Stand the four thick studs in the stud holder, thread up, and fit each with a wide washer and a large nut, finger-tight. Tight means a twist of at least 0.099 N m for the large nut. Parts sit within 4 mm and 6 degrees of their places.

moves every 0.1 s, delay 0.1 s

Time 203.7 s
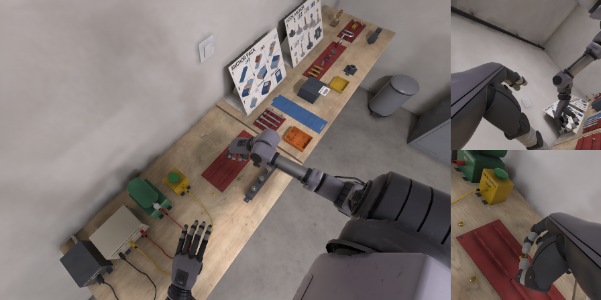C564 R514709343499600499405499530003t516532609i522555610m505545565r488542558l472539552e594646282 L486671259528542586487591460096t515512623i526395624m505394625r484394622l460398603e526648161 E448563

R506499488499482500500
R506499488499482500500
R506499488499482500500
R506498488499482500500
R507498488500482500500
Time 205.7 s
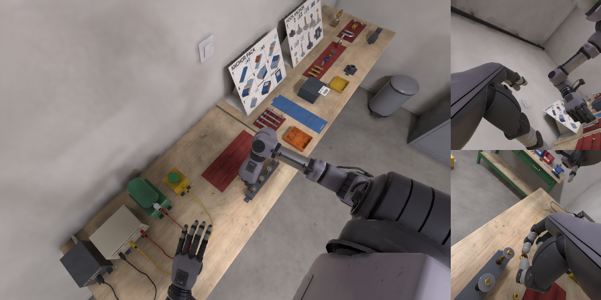C564 R530709315502600498453499412002t516532609i522555610m505545565r488542558l472539552e596643289 L486671259528543586487591460096t515512623i526395624m505394625r484394622l460398603e526648161 E448563

R506509490499482499500
R503510492499484499500
R501508497500489499500
R501506500501494499500
R501504500
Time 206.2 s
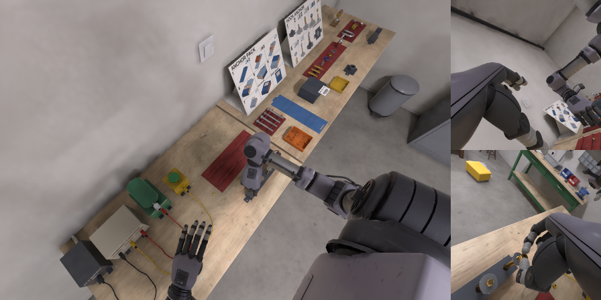C564 R532713312502600498479499402002t516532609i522555610m505545565r488542558l472539552e588648283 L486671259528543586487591460096t515512623i526395624m505394625r484394622l460398603e526648161 E448563

R500503499t500504498
R500502500500500500500
hold
hold
R500499500495504498500
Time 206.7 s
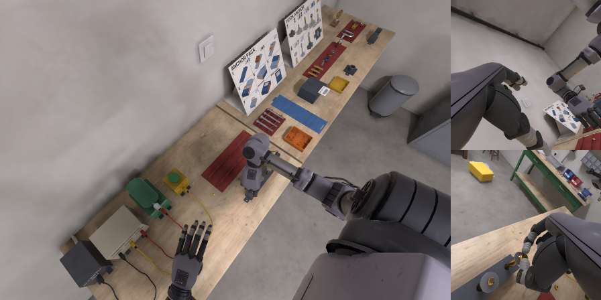C564 R532714311503600498480499402002t516532608i522555609m505545565r488542558l472539552e587649282 L486671259528542586487591460096t515512623i526395624m505394625r484394622l460398603e526648161 E448563

R500499501489508496500
R499499502487509495500
R499500500488508496500
R500500499493506498500
R500500500498502499500
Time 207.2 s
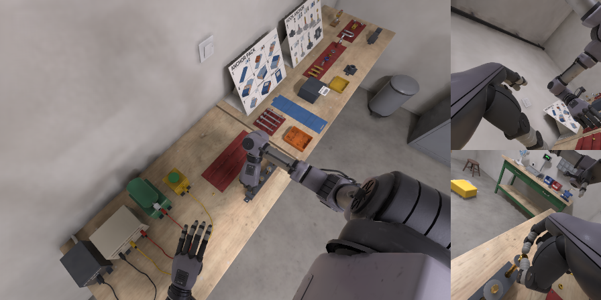C564 R532714311508597479467483407002t516532608i522555610m505545565r488542558l472539552e584648288 L486671259528542586487591460096t515512623i526395624m505394625r484394622l460398603e526648161 E448563

hold
hold
R500501499499501501500
R501502499499502501500
R501502499499504501500
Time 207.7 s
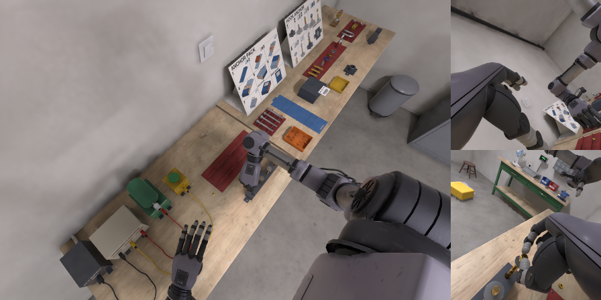C564 R532714311508597477465481408002t516532608i522555610m505545565r488542558l472539552e584647289 L486671259528542586487591460096t515512623i526395624m505394625r484394622l460398603e526648161 E448563

R500502500500504500500
R500502500500502500500
hold
hold
hold
R501501500500508500500
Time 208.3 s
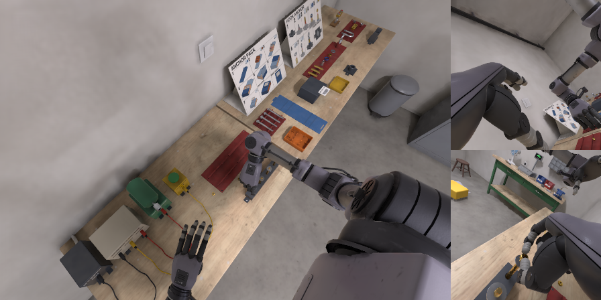C564 R532714311506597477462481410002t516533608i522555609m505545565r488542558l472539552e585647289 L486671259528542586487591460096t515512623i526395624m505394625r484394622l460398603e526648161 E448563

R501501500500516500500
R502501500500518500500
R501501500500519500500
R500501501500519501500
R501501501500519501500
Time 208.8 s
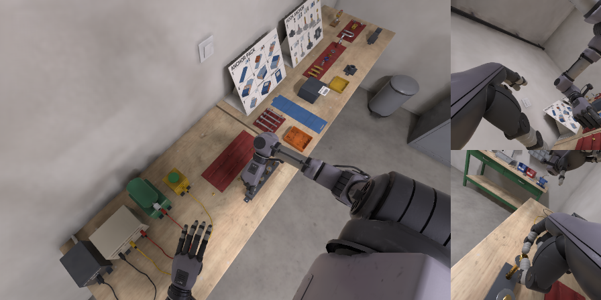C564 R532714311501597476440481422002t516533608i522555609m505545565r488542558l472539552e595643290 L486671259528542586487591460096t515512623i526395624m505394625r484394622l460398603e526648161 E448563

R501502500500518500500
R501502500500518500500
R502502500500519501500
R502502500501519501500
R502501500500519500500
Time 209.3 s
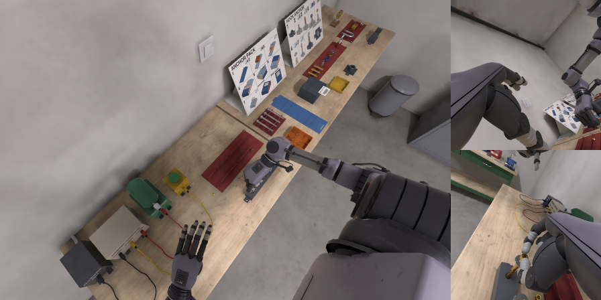C564 R532714311492597477417481448002t516533608i522555609m505545565r488542558l472539552e607636289 L486671259528542586487591460096t515512623i526395624m505394625r484394622l460398603e526649161 E448563

R501501500500517500500
R501501500500511501500
R500501499
hold
hold
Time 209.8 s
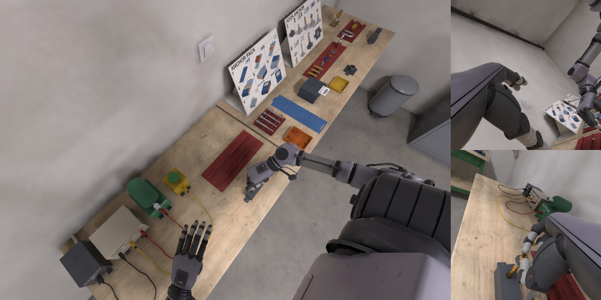C564 R532714311487597479407480469002t516533608i522555609m505545565r488542558l472539552e613631287 L486671259528542586487591460096t515512623i526395624m505394625r484394622l460398603e526648161 E448563

hold
R501501500501507500500
R501502500501515500500
R501502499500518499500
R500502499500519499500
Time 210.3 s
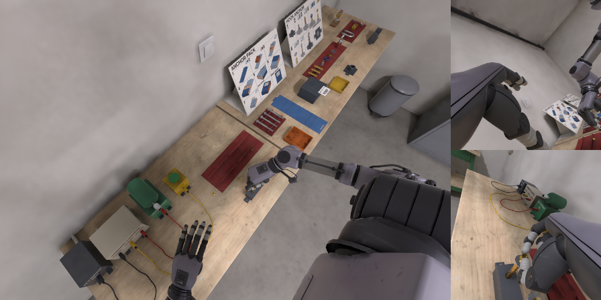C564 R532714311484597482404481479002t516533608i522555609m505545565r488542558l472539552e616630286 L486671259528542586487591460096t515512623i526395624m505394625r484394622l460398603e526648161 E448563

R500502499500519500500
R501502499500519501500
R501502499500519500500
R501502500501519500500
R501501499501518500500
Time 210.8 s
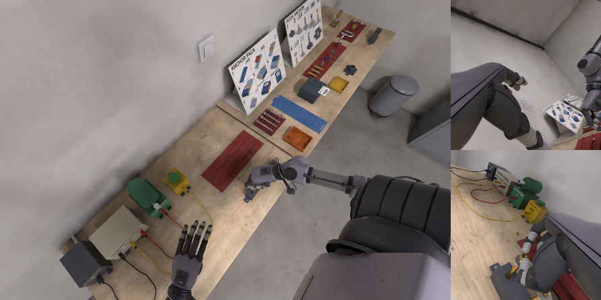C564 R532714312480597487403481513002t516533608i522555609m505545565r488542558l472539552e621629276 L486671259528542586487591460096t515512623i526395624m505394625r484394622l460398603e526649161 E448563

R501501499500519500500
R500502499500519500500
R500502499501518500500
R501502499501519500500
R501502499501519500500
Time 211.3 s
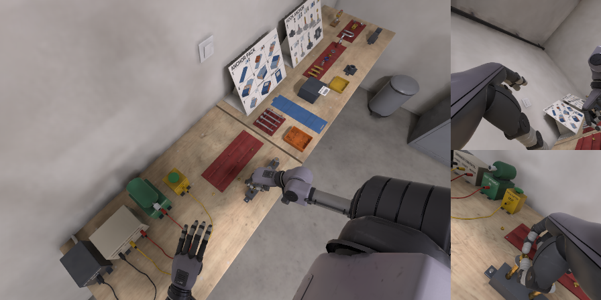C564 R532714312476597495413481545002t516533608i522555609m505545565r488542558l472539552e619633259 L486671259528542586487591460096t515512623i526395624m505394625r484394622l460398603e526648161 E448563

R500502499500519499500
R500502499500518499500
R500502499501511500500
hold
hold
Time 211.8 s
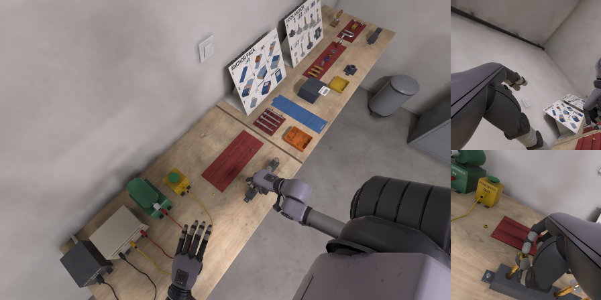C564 R532714312476597502430481569002t516533608i522555609m505545565r488542558l472539552e613637244 L486671259528543586487591460096t515512623i526395624m505394625r484394622l460398603e526648161 E448563

hold
R500502499500508499500
R501502499500516499500
R500502498500519500500
R500502499500519500500
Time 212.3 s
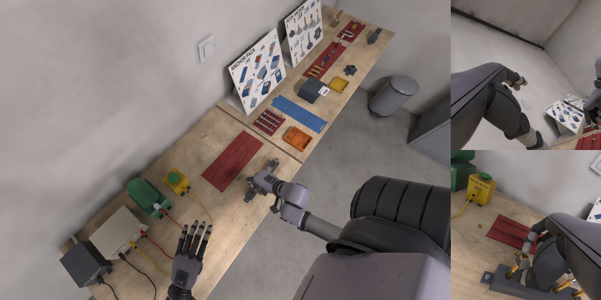C564 R532714312477597506439481577002t516533608i522555609m505545565r488542558l472539552e610638240 L486671259528542586487591460096t515512623i526395624m505394625r484394622l460398603e526648161 E448563

R499502499500519500500
R499502499500519500500
R500502499500518500500
R500502499500518500500
R500502499501519500500
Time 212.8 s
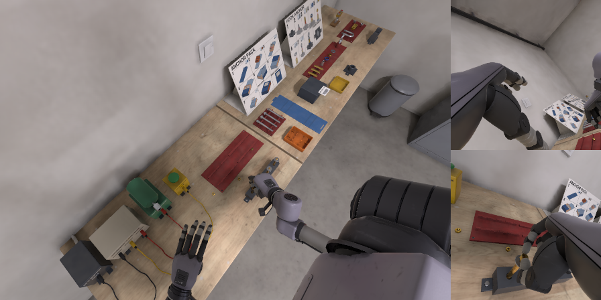C564 R532714312480597513469481593002t516533608i522555609m505545565r488542558l472539552e604640232 L486671259528542586487591460096t515512623i526395624m505394625r484394622l460398603e526648161 E448563

R500502499500519500500
R500502499500519500500
R500502499500519499500
R500502499500519499500
R500503499500519500500
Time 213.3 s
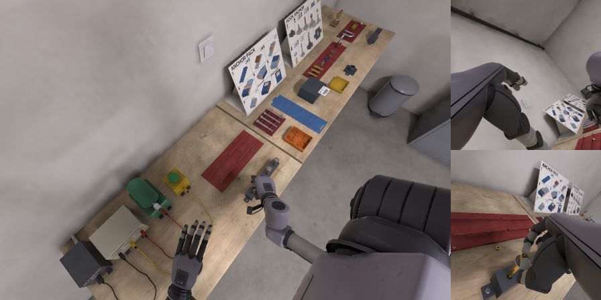C564 R533714312485597519502481598002t516533608i522555609m505545565r488542558l472539552e593643226 L486671259528542586487591460096t515512623i526395624m505394625r484394622l460398603e526648161 E448563

R500503499500519500500
R500502499500518499500
R499502499500511499500
hold
hold
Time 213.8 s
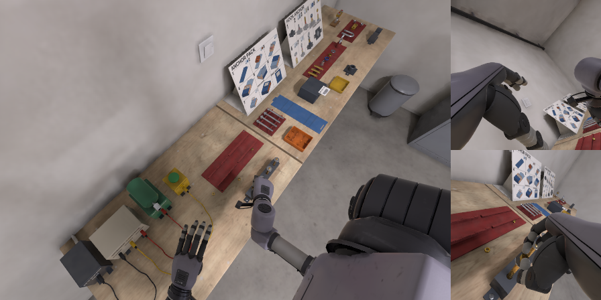C564 R533714312491597523532480593002t516533608i522555609m505545565r488542558l472539552e583646223 L486671259528542586487591460096t515512623i526395624m505394625r484394622l460398603e526648161 E448563

hold
Rt501502500i500497498
Rt500501500i500499500
R501502500t500499500i500501500
hold
Rt500498500i500501500
Ri500502500
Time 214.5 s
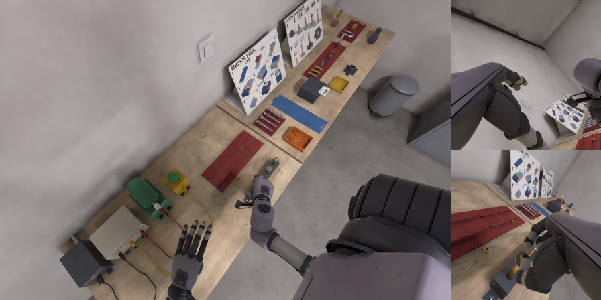C564 R533715312492597523532480593003t516532608i522556609m505545565r488542558l472539552e583646224 L486671259528542586487591460096t515512623i526395624m505394625r484394622l460398603e526648161 E448563

Rt500496500i500504500
Rt500495500i501509500m500499503r500499502l500499502
Rt500496500m500499505r500499505l500499504
Rt500499501i500504501m500499507r500498506l500499505
Rt500501501m500500506r500499505l500499505
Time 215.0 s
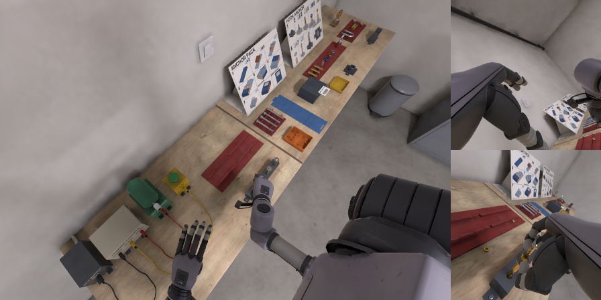C564 R533715312492597523532480593012t515527608i522564609m505544567r488541560l473538554e583646224 L486671259528542586487591460096t515512623i526395624m505394625r484394622l460398603e526648161 E448563

Rm500500504r500500504
Rt500501500m500500503l500500502
Rl500500501
Rr500500501
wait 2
R500500501496494498500
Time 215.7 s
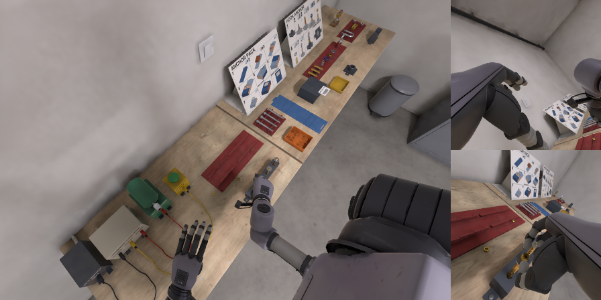C564 R533715312492597523532480593011t516528608i522564610m505543574r489540566l473537559e583646224 L486671259528542586487591460096t515512623i526395624m505394625r484394622l460398603e526648161 E448563

R501500501492489496500
R501499502490487495500
R500500501490486495500
R499500501491486495500
R500500502492484495500
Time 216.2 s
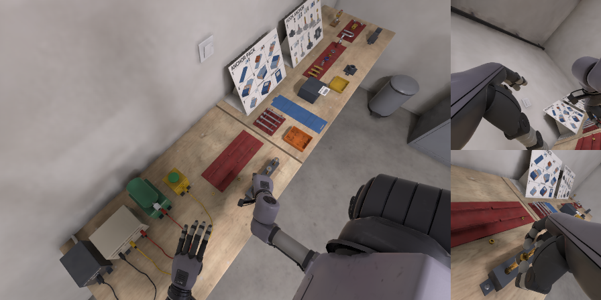C564 R533715312496600509513492599011t516528608i522564610m505543574r489540566l473537559e586646226 L486671259528542586487591460096t515512623i526395624m505394625r484394622l460398603e526648161 E448563

R499501502495472497500
R499501501498459499500
R500501500499452500500
R499501501500452500500
R498500501500452500500
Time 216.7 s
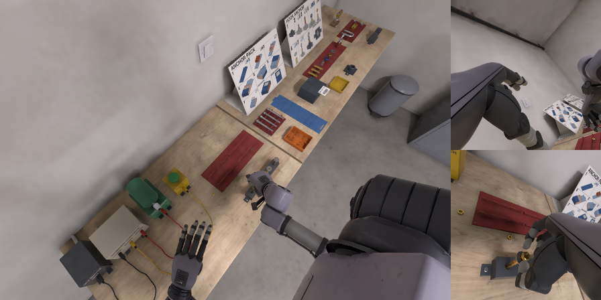C564 R533716312500600499454500589011t516528608i522564610m505543574r489540566l473537559e598644235 L486671259528542586487591460096t515512623i526395624m505394625r484394622l460398603e526648161 E448563

R498499500500455501500
R499499500500472501500
hold
hold
hold
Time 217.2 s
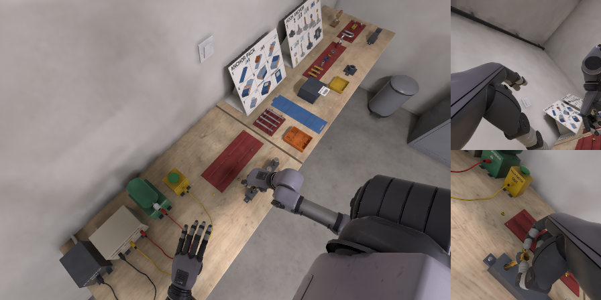C564 R532716312500600501411500546011t516528608i522564610m505543574r489540566l473537559e610640251 L486671259528542586487591460096t515512623i526395624m505394625r484394622l460398603e526648161 E448563

hold
hold
R501501500
hold
hold
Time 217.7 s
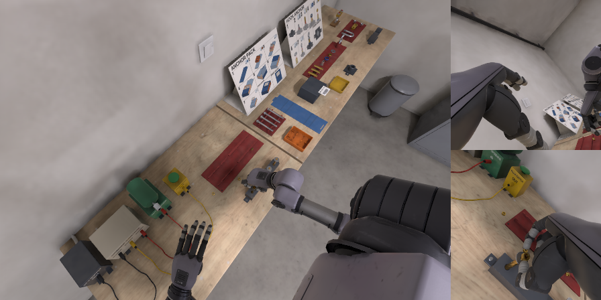C564 R532716312500600500411500546011t516528608i522564610m505543574r489540566l473537559e610640251 L486671259528542586487591460096t515512623i526395624m505394625r484394622l460398603e526648161 E448563

hold
R501496501t500499500i500501500
R501492501
R501489500
R499487499
R491488501500497500500
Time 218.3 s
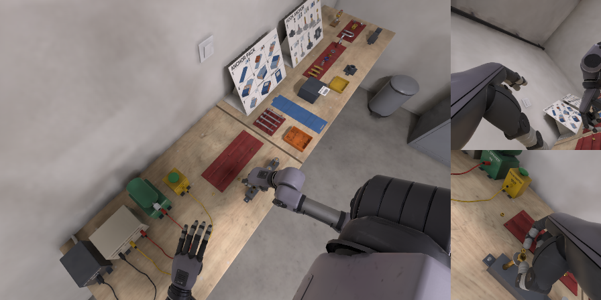C564 R533713312500600500411500546012t515527608i523565610m505543574r489540566l473537559e612638252 L486671259528542586487591460096t515512623i526395624m505394625r484394622l460398603e526648161 E448563

R481490502500495500500
R467493502500493500500
R457498500499491500500
R452504499499489500500
R453509499500489500500
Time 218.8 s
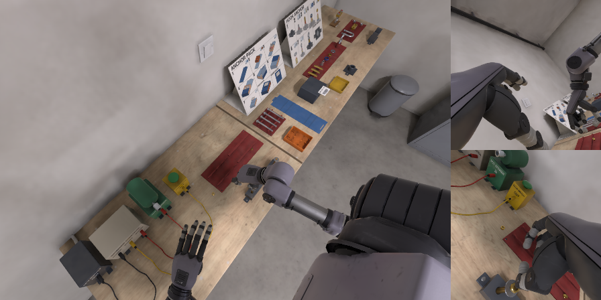C564 R519709313500600500407500537012t515527608i523565610m505543574r489540566l473537559e601646252 L486671259528543586487591460096t515512623i526395624m505394625r484394622l460398603e526648161 E448563

R455514499500490500500
R458520499500490500500
R463526500500489500500
R469532501500490500500
R475540501500490501500
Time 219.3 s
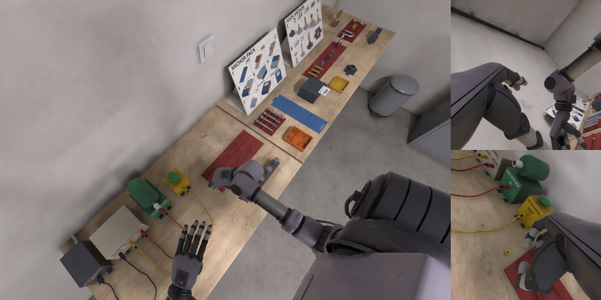C564 R496718312500600500401500517012t515527608i523565610m505543574r489540566l473537559e574655253 L486671259527543586487590459096t515512623i526395624m505394625r484394622l460398603e527648161 E448563

R481542500500490501500
R490533500500493500500
R497522500500495500500
R500511500
hold
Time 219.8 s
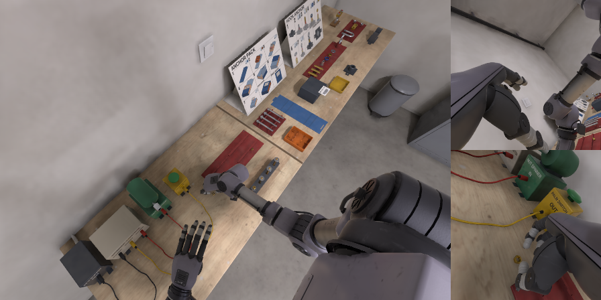C564 R487737312500600499400500501012t515527608i523565610m505543574r489540566l473537559e561656261 L486671259528543586487591460096t515512623i526395624m505394625r484394622l460398603e527648161 E448563

R500500500
hold
R500501500
R499504499
R497507498
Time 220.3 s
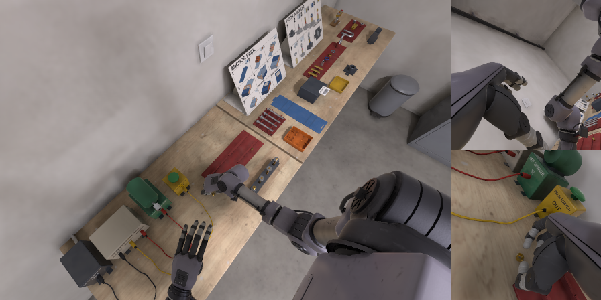C564 R487738312500600499400500501012t515527608i523565610m505543574r489540566l473537559e561656261 L486671259528542586487591460096t515512623i526395624m505394625r484394622l460398603e526648161 E448563

R498508499
R499506500
hold
R500501500
hold
